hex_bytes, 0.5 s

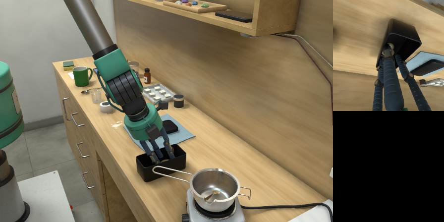R -16 579 782, 34 92 18, -94 33 6, 41. Camera 630, -1 46 89, 100 1 0

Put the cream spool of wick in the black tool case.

80180254A800800800AE2
